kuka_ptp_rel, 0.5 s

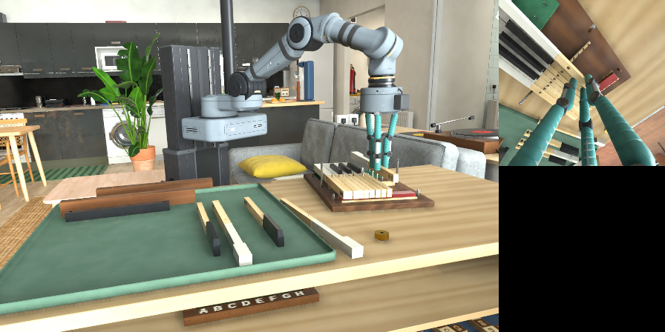R joints 1 -2 53 59 -23 80 20, 699 5 89, 0 -1 -100, 66 75 0, 20. Torso joints 720. Base. Camera 1149 -894 303, -71 68 -21, 70 72 -4

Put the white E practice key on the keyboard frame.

PTP_REL {A1 -0.01, A2 0.02, A3 -0.20, A4 1.05, A5 0.38, A6 -1.05, A7 0.38}
GRIP(10.7)
